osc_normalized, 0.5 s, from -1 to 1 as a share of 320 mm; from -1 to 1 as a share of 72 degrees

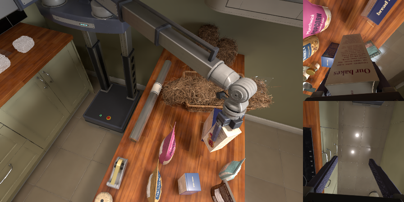R 793 -169 311, 0 0 -100, 0 100 0, 80. L 542 927 316, 18 13 -98, -60 80 0, 56. Camera 876 723 917, -55 -16 -82, -32 95 3

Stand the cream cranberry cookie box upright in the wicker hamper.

[-0.001, -0.001, 0.001, 0.000, 0.000, 0.000, -1.00, -0.691, 0.227, -0.001, 0.001, 0.008, 0.388, -0.35]
